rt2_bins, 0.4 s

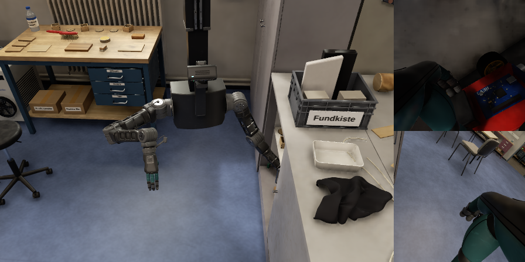R 581 -288 707, 0 0 -100, 100 0 0, 96, tips 15 -12 123, 21 106 124, 4 106 125, -13 107 122. L 324 685 62, 8 2 -100, -26 -96 -4, 67, tips 15 -6 124, 21 -88 125, 4 -88 125, -13 -89 122. Base. Camera 1690 -205 1887, -77 9 -63, 13 99 -2

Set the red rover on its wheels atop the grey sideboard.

0 128 128 128 128 128 128 0 128 128 128 128 128 128 128 128 128 128 128 128 128 128 123 128 128 128 78 128 128 128 128 128 128 128 128 128 128 128 128 128 128 128
